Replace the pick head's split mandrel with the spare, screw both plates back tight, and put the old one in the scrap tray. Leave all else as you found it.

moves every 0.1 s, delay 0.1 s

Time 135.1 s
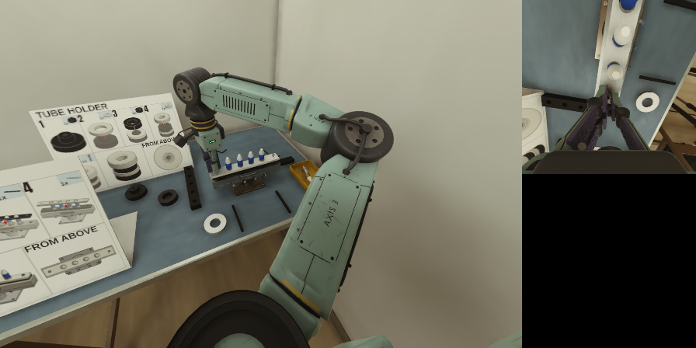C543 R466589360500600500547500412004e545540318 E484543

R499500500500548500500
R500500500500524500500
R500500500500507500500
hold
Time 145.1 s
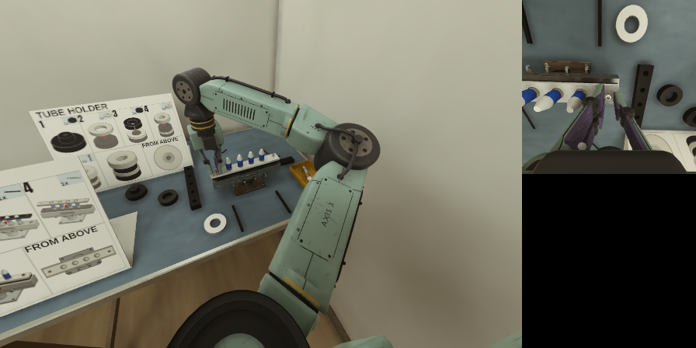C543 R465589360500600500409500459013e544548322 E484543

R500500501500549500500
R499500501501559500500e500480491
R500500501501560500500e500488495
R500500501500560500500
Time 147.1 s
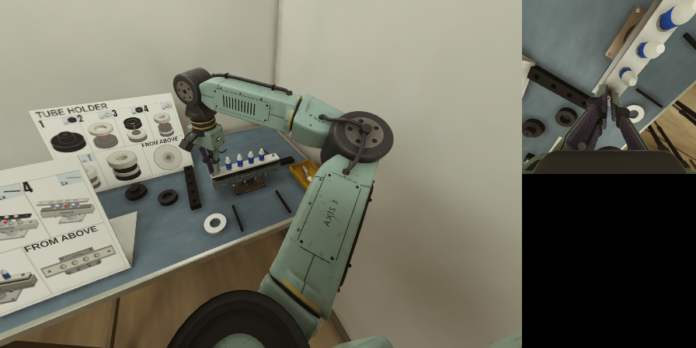C543 R466589360500600500579500439004e545541318 E484543

R499501500500562500500
R499501500500562500500e499490495
R499501500500557500500e500495498
R499501500500536500500
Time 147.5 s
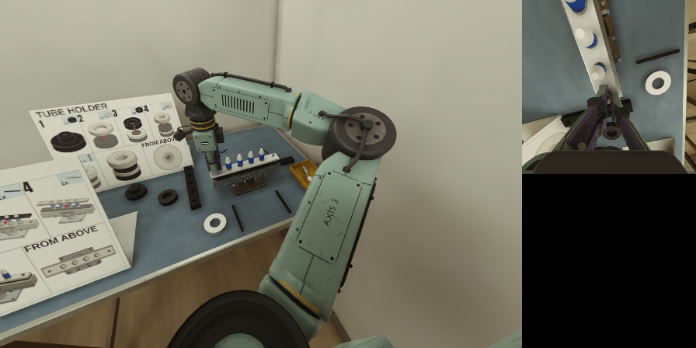C543 R465589360500600500503500400004e544539318 E484543

hold
hold
R500501500500500500500
hold
R500501500500499500510
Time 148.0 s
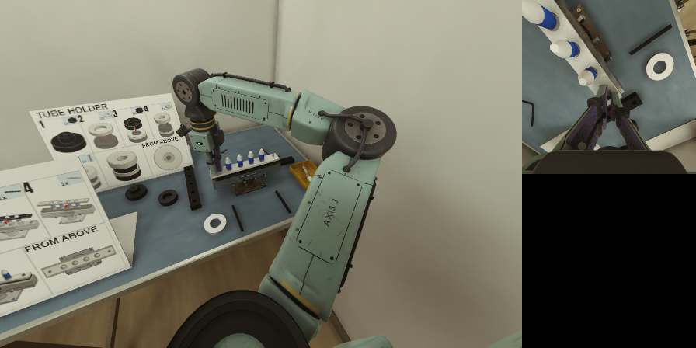C543 R465589360500600500481500402004e544538317 E484543

R500501500500495500509
R500501500500488500500
R500501500500469500500
R501499500500451500500
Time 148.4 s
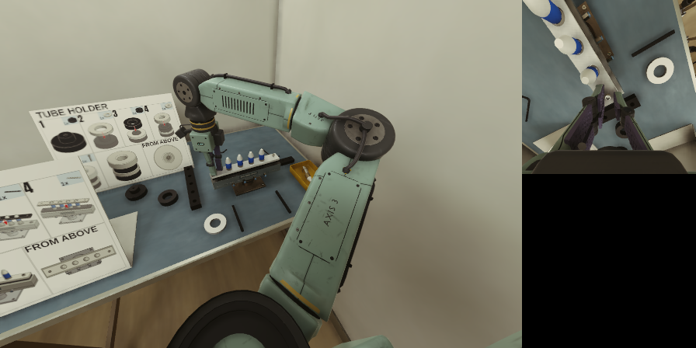C543 R465590360500600500493500400015e545539318 E484543

R501499501500441500500e501520508
R501500501500439500500
R500501501500439500500e499517507
R500500501500439500500e499506503
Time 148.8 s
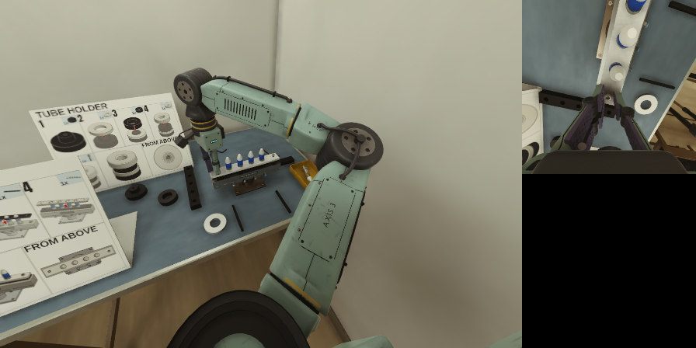C543 R466589360500600500569500428015e545547321 E484543

R500500501500438500500e499500501
R501500501500440500500e499501501
R500501501500440500500e500498499
R500500501500440500500
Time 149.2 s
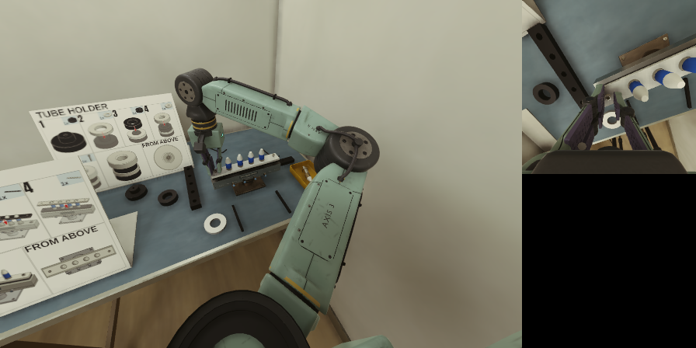C543 R466589360500600500600500509015e545549322 E484543

R500499500500440500500e499498500
R499500501500439500500e499498500
R499500501501439500500e499497500
R499500500500438500500e500500500
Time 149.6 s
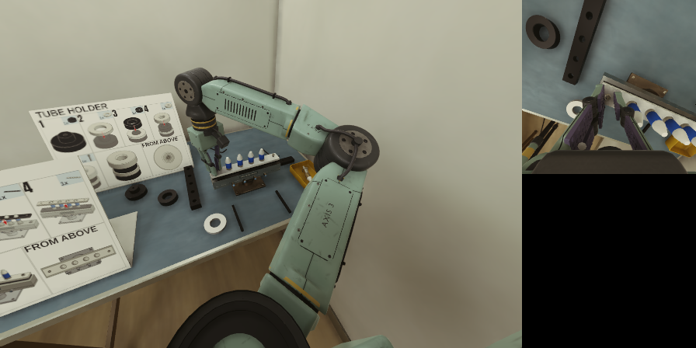C543 R466589361500600500557500582015e545549322 E484543

R500500500500439500500e499502501
R499500500500439500500e500498499
R499500500500440500500e499501501
R499500500500439500500e500499500
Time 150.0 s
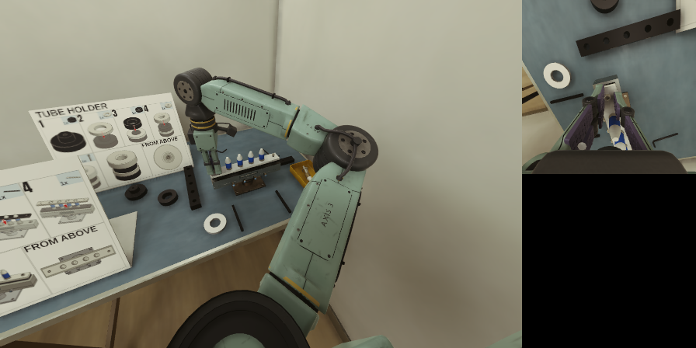C543 R465589361500600500473500596015e544549322 E484543

R499501500500440500500e500500500
R500500499501439500500e500500500
R500500499500439500500e500498499
R500500499500439500500e500503501
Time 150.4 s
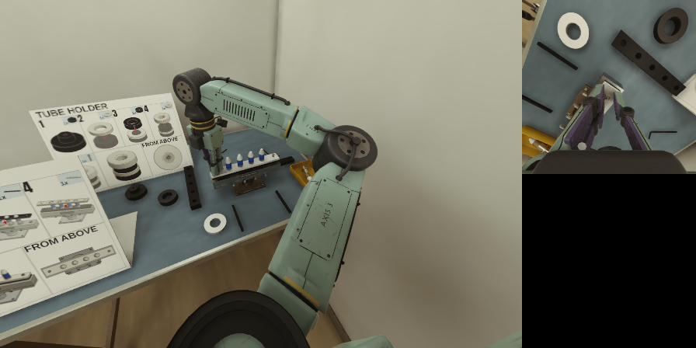C543 R465589360500600500409500540015e544549322 E484543

R500500499500440500500e500500500
R500500499500442500500e500499500
R500499499500463500500
R500500499500485500500
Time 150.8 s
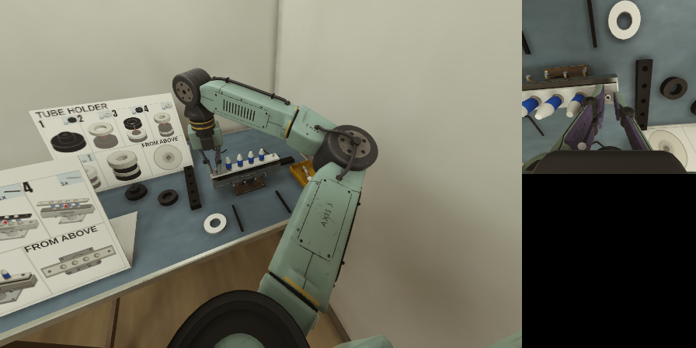C543 R465589360500600500408500461015e544549322 E484543

hold
hold
R500500500500505500485
R500499501500512500500
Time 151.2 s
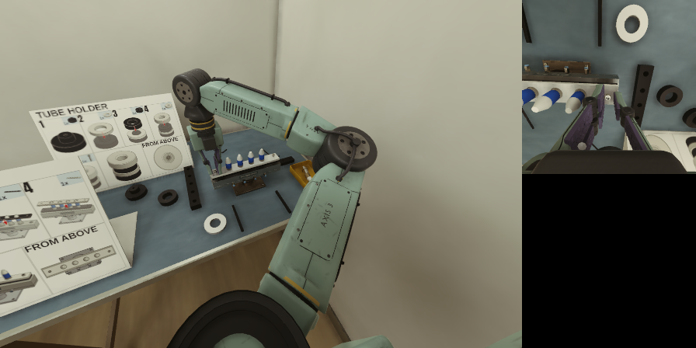C543 R465590360500600500410500456015e544550323 E484543

R500499501500531500500e501489495
R500500501500549500500
R500500501500559500500e500480492
R500500501500562500500
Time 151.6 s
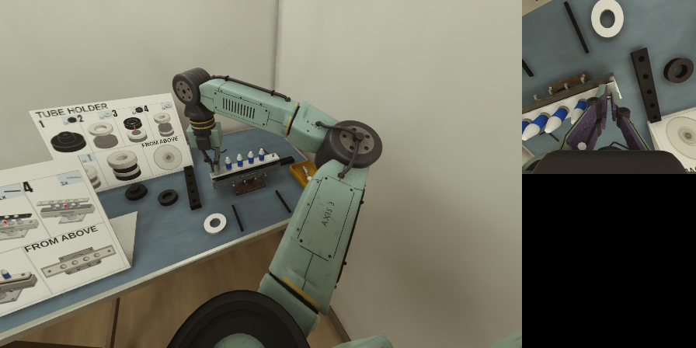C543 R465589360500600500400500506005e544546321 E484543

R500500501501561500500
R500500501501560500500e500494497
R501500501500560500500e500499499
R501500501500561500500e501501500
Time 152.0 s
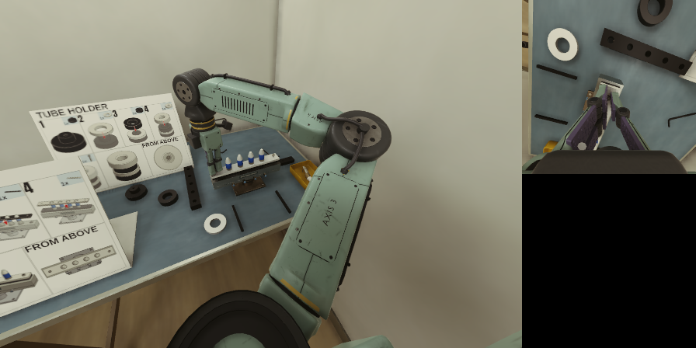C543 R465589361500600500441500581004e544541319 E484543

R501500501500562500500e502501499
R501500500500560500500e502501499
R501500500501561500500e501500499
R501500500501560500500e502500499
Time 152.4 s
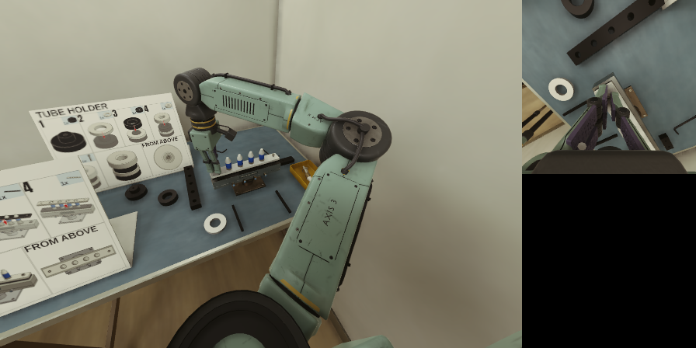C543 R466589361500600500525500597004e544541319 E484543

R501500500500561500500e501501500
R501500500500561500500e501501500
R501500499500561500500e501500499
R500500499500562500500e501500499
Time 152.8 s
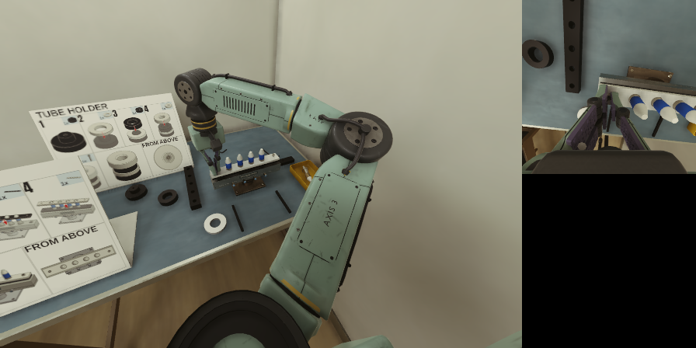C543 R466589360500600500590500543004e545541319 E484543

R500500499500562500500e500500500
R500500499500560500500e500500500
R500500499500560500500e500500500
R500500499500560500500e500500500
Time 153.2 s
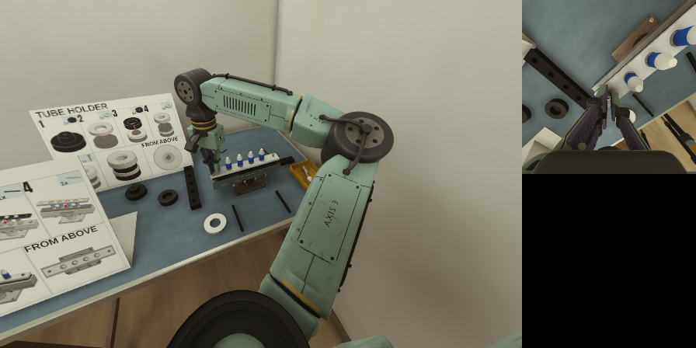C543 R466589360500600500591500458004e545541318 E484543

R499500500500561500500e500500500
R499500500500561500500e500500500
R499500500500561500500
R499500500500556500500
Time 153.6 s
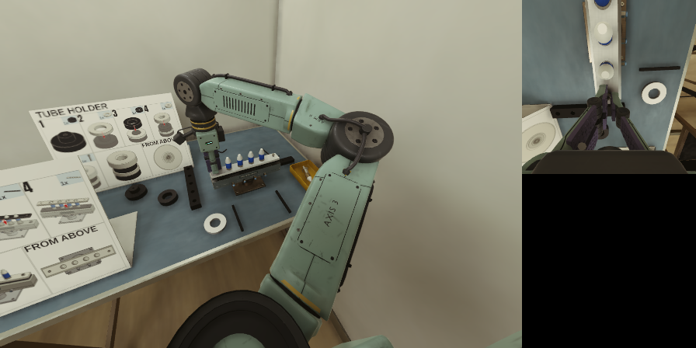C543 R466589360500600500526500403004e545541318 E484543

R500500500500537500500
R500500500500515500500
hold
hold
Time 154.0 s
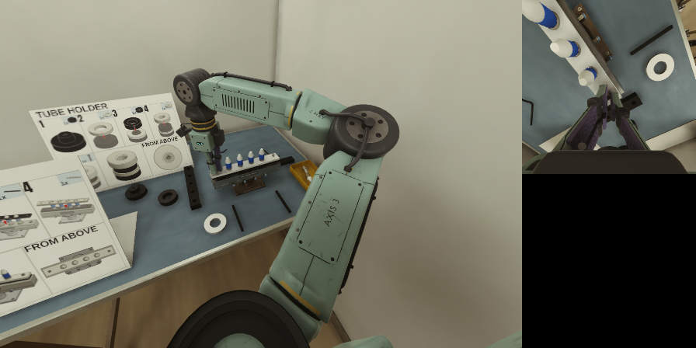C543 R465589360500600500482500402004e545537317 E484543

R500500500500495500510
R500500500500487500509
R500500500500469500500e501508504
R501501500500451500500
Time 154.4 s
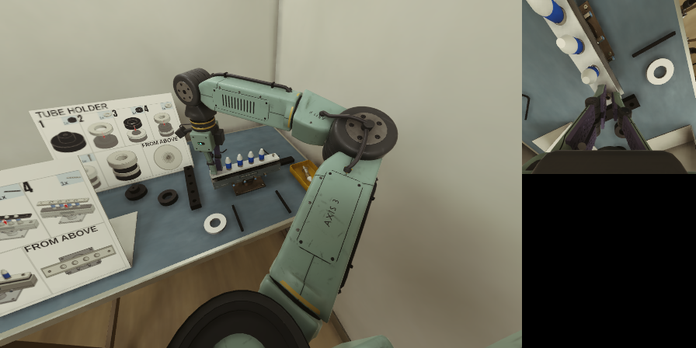C543 R465589360500600500495500400013e545538317 E484543

R501500500500441500500e501518508
R501501501500439500500
R501500501500440499500
R500500501500439499500e498518508
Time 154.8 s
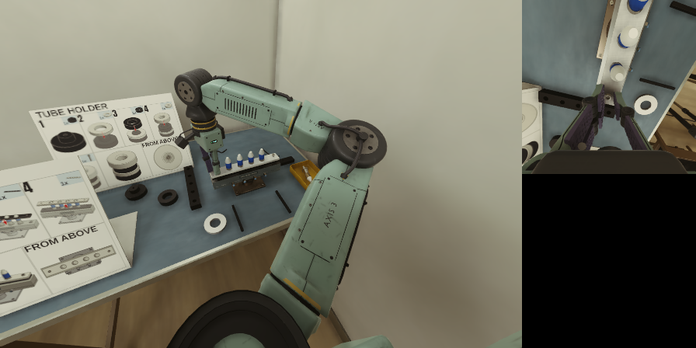C543 R466589360500600500571500430015e545546320 E484543

R500500501500439500500e499503502
R500500501500438500500e500499500
R500500501500440500500e500499500
R499501501500439500500e499499500
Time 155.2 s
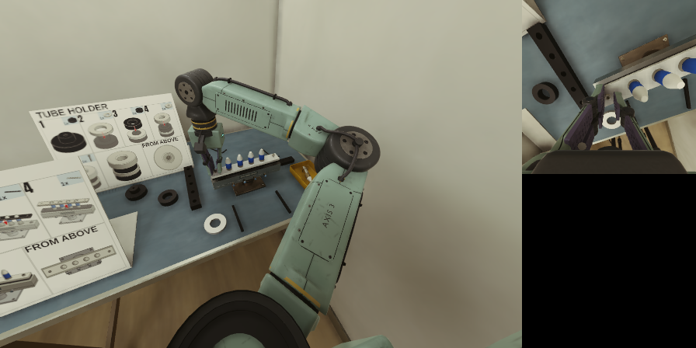C543 R466590360500600500599500510015e545549322 E484543

R500500501500440500500
R500499500500439500500e499499500
R499500500500440500500e499498500
R499500500500439500500e499495499
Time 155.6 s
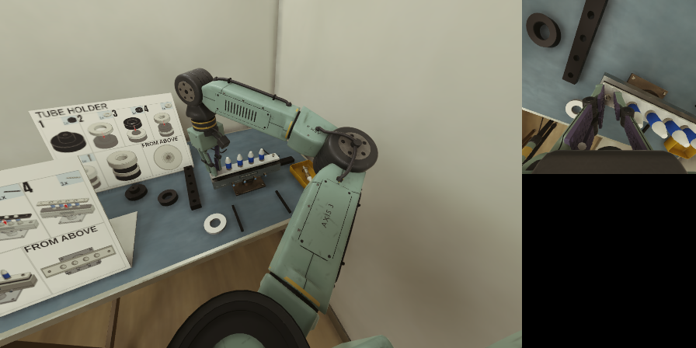C543 R466589360500600500556500583015e545550322 E484543

R499500501500440500500e499499500
R500500501501439500500e500500500
R499500500500439500500e500498499
R499500499500439500500e499501501
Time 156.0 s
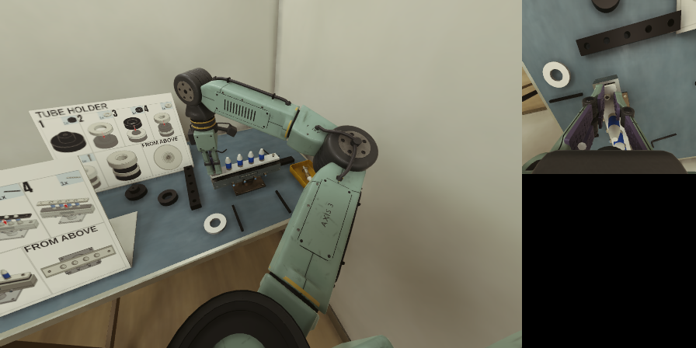C543 R465589361500600500472500596015e544549322 E484543

R499500499500439500500e500499500
R500500499500439500500e501501500
R500500499500439500500e500500500
R499500499500440500500e500498499
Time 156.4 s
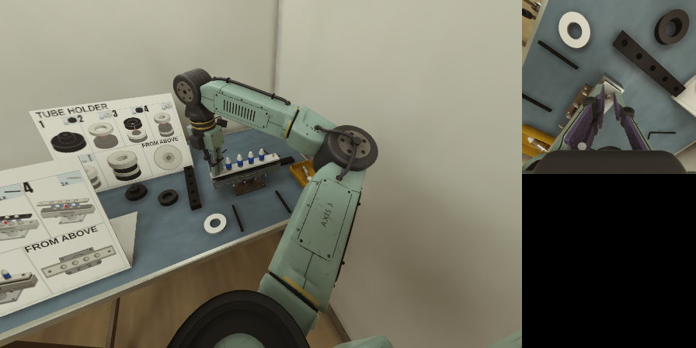C543 R465589360500600500408500540015e544549322 E484543

R500500499500439500500e500503501
R501500499500443500500e501499499
R500501500500464500500e501494497
R500500500500486500500
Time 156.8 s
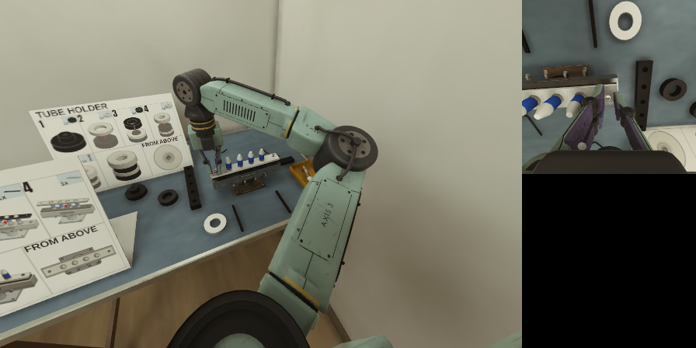C543 R465590360500600500409500460015e544549322 E484543

hold
hold
R500500500500505500485
R500499500500512500500
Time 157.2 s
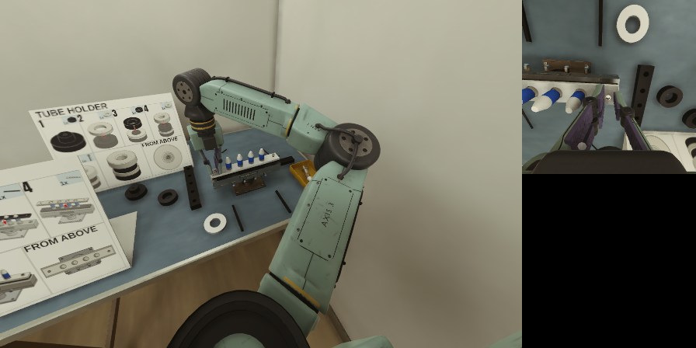C543 R465589360500600500410500456015e544548322 E484543

R500499500500531500500e500489496
R500500501500549500500
R500500501501559500500e499480492
R500500501500560500500e499488495
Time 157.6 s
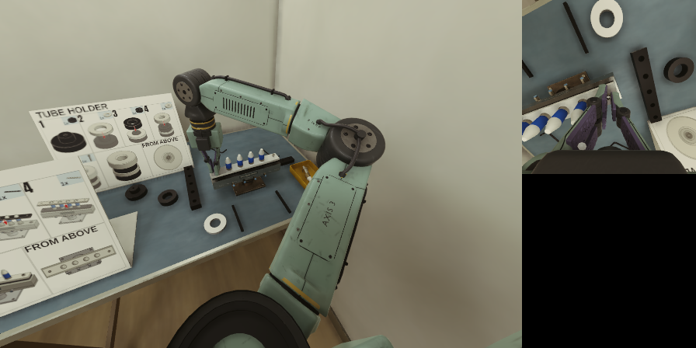C543 R465590360500600500400500506005e545545321 E484543

R500500501500561500500
R500500501500560500500e500496498
R501500501500560500500e500500500
R501500501500561500500e501501500
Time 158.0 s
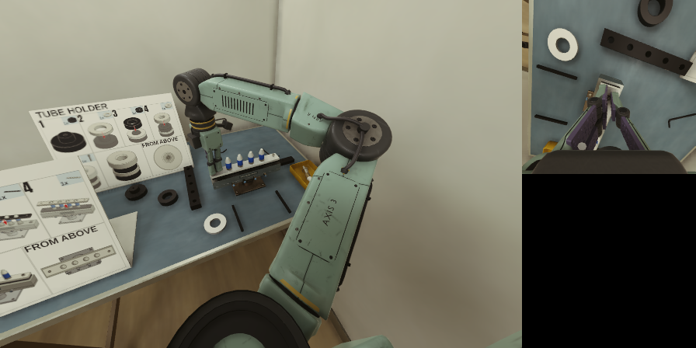C543 R465589361500600500441500581004e544540319 E484543

R501500500500561500500e501502500
R501500500501560500500
R501500500500560500500e501501500
R501500500500561500500e501501500
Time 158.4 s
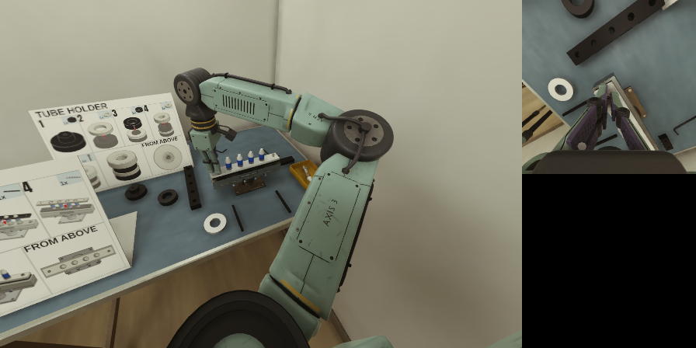C543 R466589361500600500524500597004e545540318 E484543

R501500500500561500500e501503501
R501500499500560500500e501499499
R501500499500560500500e501501500
R500500499500560500500e500499499
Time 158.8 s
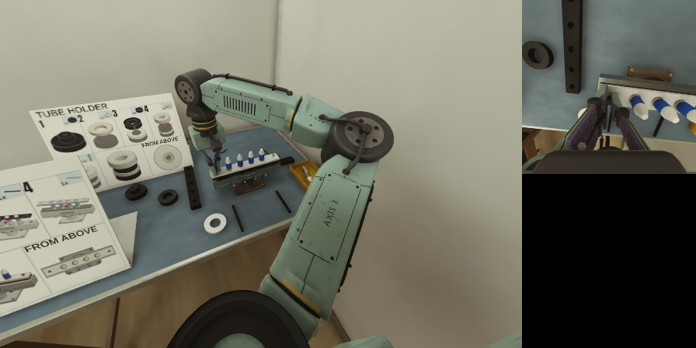C543 R466590360500600500590500543004e545541318 E484543

R500500499500561500500e499501501
R500500499500561500500e500499500
R500500499500562500500e500501501
R500500499500561500500e499499500
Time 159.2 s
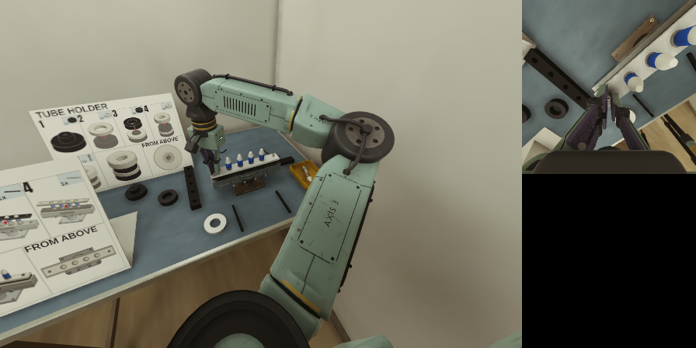C543 R466590360500600500591500458004e545541318 E484543

R499500499500561500500e499501501
R499500500500561500500
R499500500500562500500
R499500500500557500500e499495498
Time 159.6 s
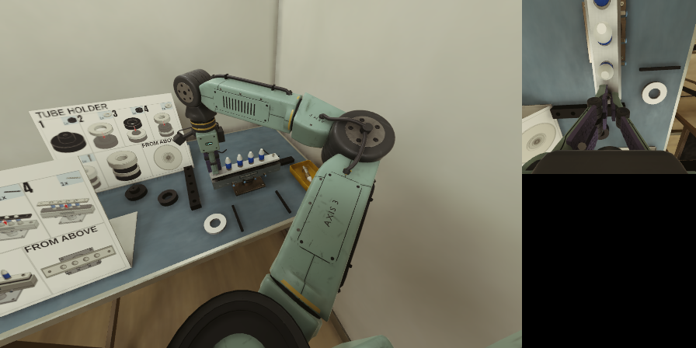C543 R465590360500600500525500403004e545540318 E484543

R500500500500536500500
R500500500500514500500
hold
hold
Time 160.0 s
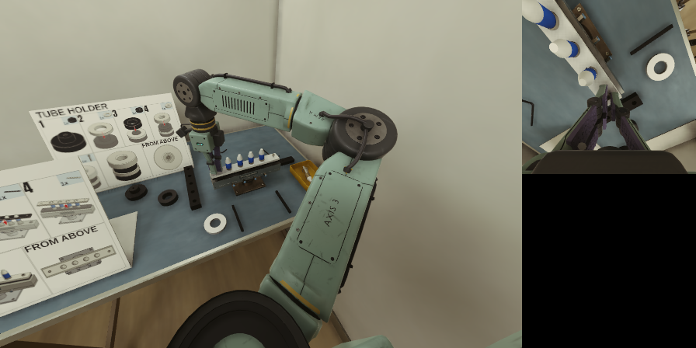C543 R465590360500600500481500402004e545539317 E484543

R500500500500495500510
R500500500500487500509
R500500500500469500500
R501501500500451500500
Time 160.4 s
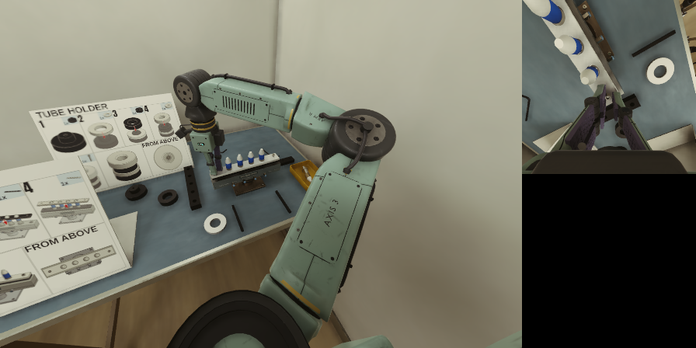C543 R465590360500600500495500400014e545540318 E484543

R501501500500442500500e501520508
R501500501500439499500
R501500501500440499500e498515507
R500500501500438500500e499504502
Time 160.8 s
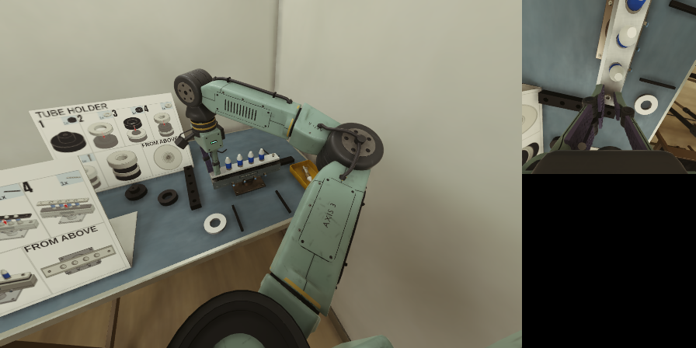C543 R466589360500600500570500428015e545547321 E484543

R500500501500438500500e499501501
R500499501500440500500e499503502
R500500501500440500500e500500500
R500501501500440500500e499501501
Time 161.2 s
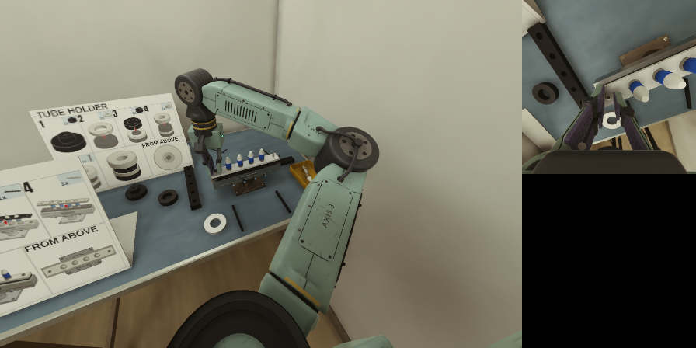C543 R466590360500600500600500509015e545550322 E484543

R500500500500439499500e499496499
R499500501500439500500e499500501
R499500501500439500500e499501501
R499500500500439500500e500500500
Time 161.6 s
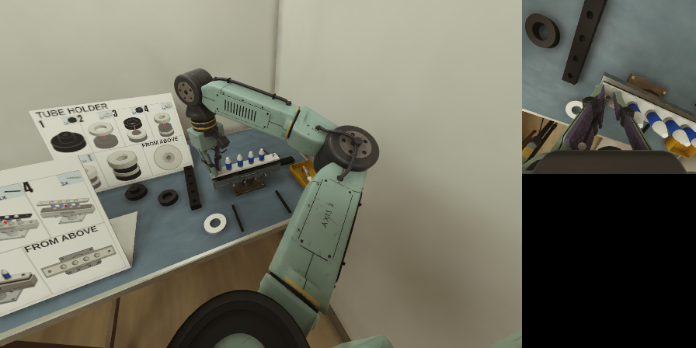C543 R466590361500600500557500582015e545549322 E484543

R500500500500440500500e499501501
R500500500500439500500e500497499
R499500500500438500500e499502501
R499500499500439500500e499499500
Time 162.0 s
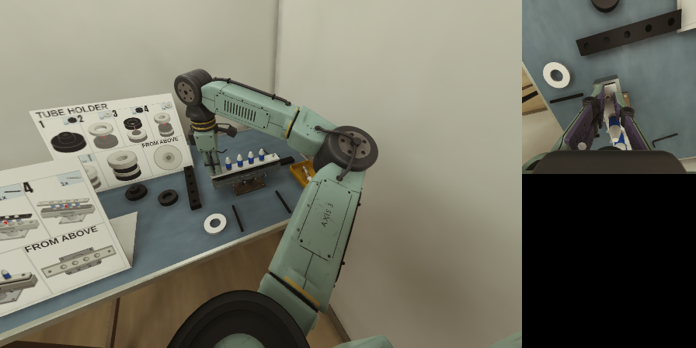C543 R465590361500600500473500596015e545549322 E484543

R499500499500440500500e500500500
R500500500500440500500e500500500
R499500499500438500500e500498499
R499500499500438500500e500503501
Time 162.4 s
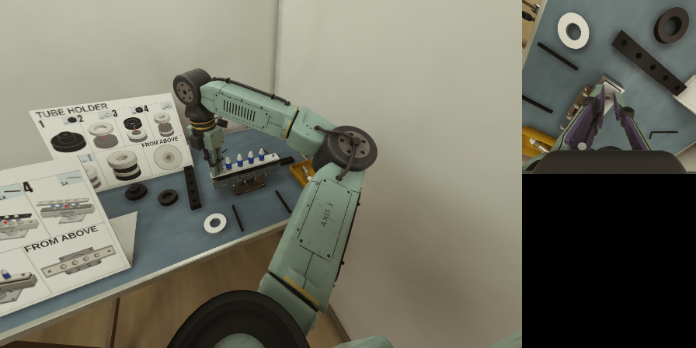C543 R465590360500600500409500541015e544550322 E484543

R500500499500439500500e502500499
R501500499500444500500e501499499
R501500499500463500500
R500500500500485500500
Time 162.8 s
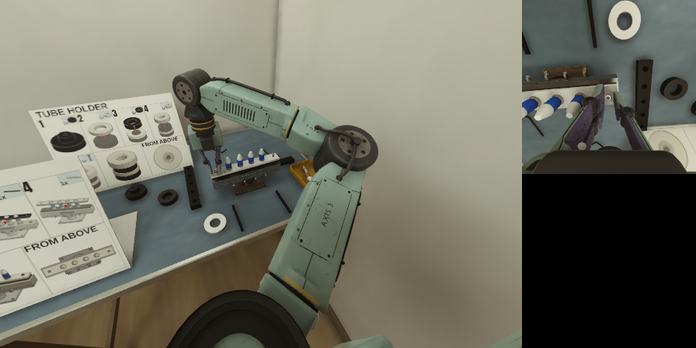C543 R465589360500600500408500461015e544549322 E484543

R500500501500497500500
hold
hold
R499500499500505500485
R499500499500512500500e501495498
